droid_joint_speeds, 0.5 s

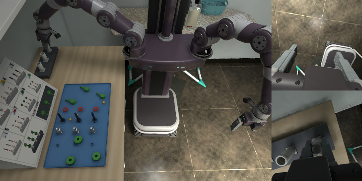R joints 103 54 -4 77 3 38 -7, -55 -752 872, -4 -26 -96, -99 13 0, 25. L joints 26 43 18 89 1 30 -27, 450 371 777, 0 0 -100, 0 -100 0, 94. Torso joints 631. Base. Camera 839 -182 1633, -59 0 -81, -1 100 1

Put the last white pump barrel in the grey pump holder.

[0.00, 0.00, 0.00, 0.00, 0.00, 0.00, 0.00, 0.55, 0.00, 0.00, 0.00, 0.00, 0.00, 0.00, 0.00, 0.00, 0.000, 0.000, 0.000, 0.000]
